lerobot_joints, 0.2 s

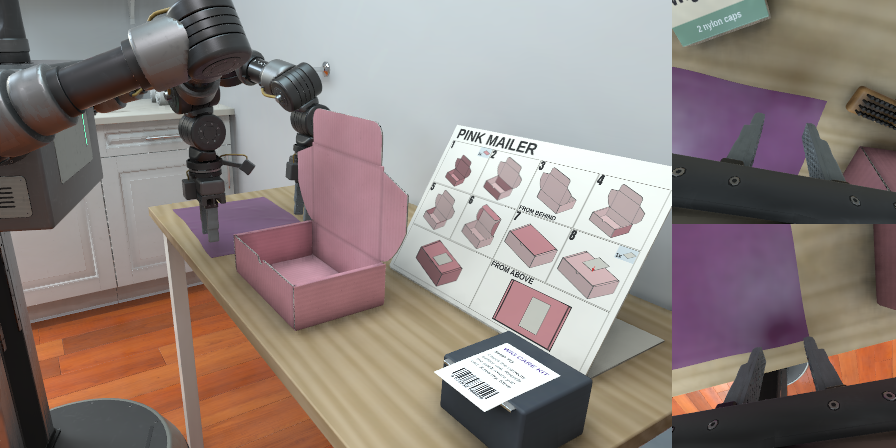R joints 112 6 -109 124 -64 10 10, 385 -56 45, 0 0 -100, 29 -96 0, 44. L joints 105 -4 -117 62 -72 33 -6, 586 28 48, -11 -5 -99, 30 -95 1, 44. Torso joints 605. Base. Camera 473 -1099 425, 15 93 -34, 99 -16 0
{"right_j1.pos": 112.2, "right_j2.pos": 5.7, "right_j3.pos": -108.9, "right_j4.pos": 123.9, "right_j5.pos": -64.3, "right_j6.pos": 9.7, "right_j7.pos": 9.7, "right_grip.pos": 40, "left_j1.pos": 105.2, "left_j2.pos": -4.5, "left_j3.pos": -116.9, "left_j4.pos": 61.7, "left_j5.pos": -72.1, "left_j6.pos": 33.4, "left_j7.pos": -5.9, "left_grip.pos": 40, "t1.pos": 605.2, "forward.pos": 0.0, "left.pos": 0.0, "turn_left.pos": 0.0}

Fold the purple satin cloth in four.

{"right_j1.pos": 110.6, "right_j2.pos": 5.2, "right_j3.pos": -110.0, "right_j4.pos": 123.1, "right_j5.pos": -64.2, "right_j6.pos": 7.8, "right_j7.pos": 9.1, "right_grip.pos": 39, "left_j1.pos": 103.5, "left_j2.pos": -6.7, "left_j3.pos": -119.1, "left_j4.pos": 57.3, "left_j5.pos": -70.4, "left_j6.pos": 35.4, "left_j7.pos": 1.3, "left_grip.pos": 40, "t1.pos": 607.1, "forward.pos": 0.2, "left.pos": 0.0, "turn_left.pos": 0.0}
